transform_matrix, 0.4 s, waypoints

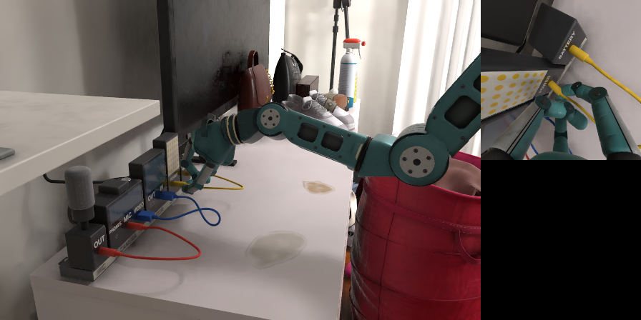R 543 -403 46, 48 -30 -82, -70 44 -57, 16, tips 0 29 105, 9 5 148, -9 5 149. Base. Camera 688 457 405, -28 -90 -33, -96 30 0
matrix: -0.534 -0.697 0.478 0.543 -0.846 0.440 -0.302 -0.403 0.001 -0.566 -0.825 0.046; gripper: 0.016; thumb: 0.000 0.029 0.105; index: 0.009 0.005 0.148; middle: -0.009 0.005 0.149
base: 0.000 0.000 0.000

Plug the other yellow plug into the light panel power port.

matrix: -0.535 -0.691 0.486 0.538 -0.845 0.437 -0.308 -0.399 0.001 -0.575 -0.818 0.049; gripper: 0.001; index: -0.003 -0.002 0.140; middle: 0.004 -0.002 0.141
